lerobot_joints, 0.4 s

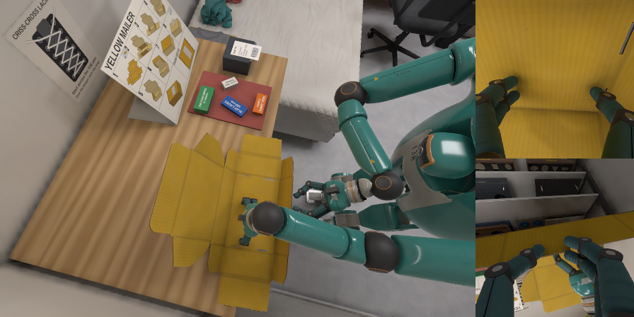R joints 66 14 -70 108 9 -99 7, 447 89 72, 73 11 -68, 2 98 18, 27, tips 0 -23 145, 12 21 146, -12 21 146. L joints 62 6 3 62 8 -101 -83, 611 150 20, 14 -3 -99, 10 99 -1, 102, tips 0 60 146, 12 -59 146, -12 -59 146. Torso joints 470. Base. Camera 666 201 741, -3 -35 -94, -100 -4 5
{"right_j1.pos": 66.2, "right_j2.pos": 14.0, "right_j3.pos": -70.1, "right_j4.pos": 108.1, "right_j5.pos": 8.5, "right_j6.pos": -98.5, "right_j7.pos": 6.6, "right_grip.pos": 21, "right_thumb_x.pos": 0.0, "right_thumb_y.pos": -23.1, "right_thumb_z.pos": 145.2, "right_index_x.pos": 11.5, "right_index_y.pos": 21.0, "right_index_z.pos": 146.4, "right_middle_x.pos": -11.5, "right_middle_y.pos": 21.0, "right_middle_z.pos": 146.4, "left_j1.pos": 61.7, "left_j2.pos": 6.1, "left_j3.pos": 2.6, "left_j4.pos": 61.7, "left_j5.pos": 7.8, "left_j6.pos": -101.2, "left_j7.pos": -82.9, "left_grip.pos": 81, "left_thumb_x.pos": 0.0, "left_thumb_y.pos": 60.3, "left_thumb_z.pos": 145.7, "left_index_x.pos": 11.5, "left_index_y.pos": -59.2, "left_index_z.pos": 146.3, "left_middle_x.pos": -11.5, "left_middle_y.pos": -59.1, "left_middle_z.pos": 146.4, "t1.pos": 469.6, "forward.pos": 0.0, "left.pos": 0.0, "turn_left.pos": 0.0}

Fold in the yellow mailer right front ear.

{"right_j1.pos": 62.9, "right_j2.pos": 13.1, "right_j3.pos": -60.4, "right_j4.pos": 108.7, "right_j5.pos": 13.5, "right_j6.pos": -105.1, "right_j7.pos": 12.7, "right_grip.pos": 24, "right_thumb_x.pos": 0.0, "right_thumb_y.pos": -24.5, "right_thumb_z.pos": 145.5, "right_index_x.pos": 11.5, "right_index_y.pos": 23.0, "right_index_z.pos": 146.4, "right_middle_x.pos": -11.5, "right_middle_y.pos": 23.0, "right_middle_z.pos": 146.4, "left_j1.pos": 61.2, "left_j2.pos": 6.1, "left_j3.pos": 2.7, "left_j4.pos": 60.7, "left_j5.pos": 8.0, "left_j6.pos": -99.8, "left_j7.pos": -83.4, "left_grip.pos": 82, "left_thumb_x.pos": 0.0, "left_thumb_y.pos": 61.3, "left_thumb_z.pos": 145.8, "left_index_x.pos": 11.5, "left_index_y.pos": -60.1, "left_index_z.pos": 146.9, "left_middle_x.pos": -11.5, "left_middle_y.pos": -59.2, "left_middle_z.pos": 146.4, "t1.pos": 468.5, "forward.pos": 0.0, "left.pos": 0.0, "turn_left.pos": 0.0}
